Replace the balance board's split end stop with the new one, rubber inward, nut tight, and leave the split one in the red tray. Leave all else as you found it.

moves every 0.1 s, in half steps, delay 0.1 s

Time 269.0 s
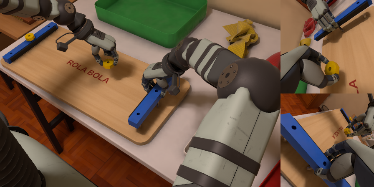C549 R498663391500600501414500552029t513518604i517559605m503559605r489559602e532583317 L462657419500600500400500509017t512480604i512440606m505462553r491464547e403565380

hold
R500498496500502500500
R500498496500504500500
R500498498498506500500
R500500498498506500500
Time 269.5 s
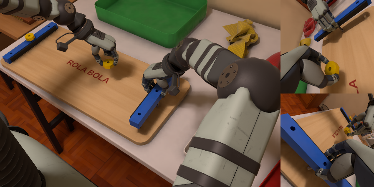C549 R498664391500600500415500553029t511518604i517559605m503559605r489559602e532583317 L462657419500600500400500509017t512480604i512440606m505462553r491464547e403565380

R500502496500504500500
R502504496500502500500
R502504498
R500504498
R500504496
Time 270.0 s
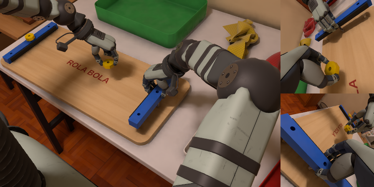C549 R498665391500600499417501556029t511518604i517559605m503559605r489559602e532583317 L462657419500600500400500509017t512480604i512440606m505462553r491464547e403565380

R500504496
R500506498 Lt500486496
R500506498
R500506498
R500508498t503538483i500477492r501493498
